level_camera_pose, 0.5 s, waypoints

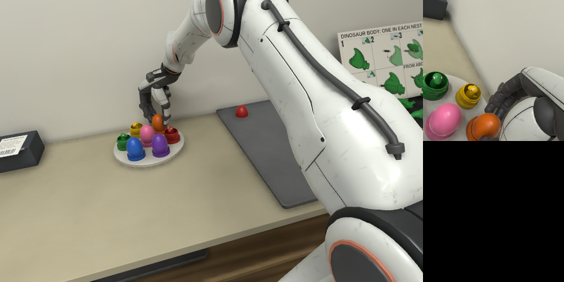R -215 457 861, 0 100 0, -77 0 63, 37, tips 21 35 176, 34 94 178, 8 93 177, -14 61 79, -31 59 72. Base. Camera 521, -3 55 84, 100 6 0
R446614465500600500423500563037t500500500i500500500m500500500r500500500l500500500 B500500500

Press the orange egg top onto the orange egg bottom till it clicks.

R446612465500600500423500563022t500513497i499494499m500497499l501500500
